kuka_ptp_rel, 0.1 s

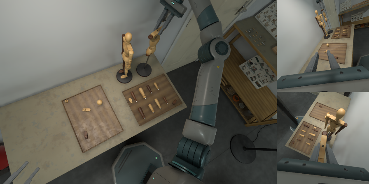R joints 137 67 -128 42 -57 112 -98, 502 -710 444, 10 42 -90, 97 -23 0, 23. L joints 52 51 -34 109 -68 67 -55, 593 158 343, 14 -88 -45, -96 -1 -28, 38. Torso joints 760. Base. Camera 352 -104 1028, 7 -37 -93, -84 -53 14

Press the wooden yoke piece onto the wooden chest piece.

R: PTP_REL {A1 0.18, A2 0.47, A3 0.05, A4 1.03, A5 -0.12, A6 -0.36, A7 0.54}
R: GRIP(0.0)
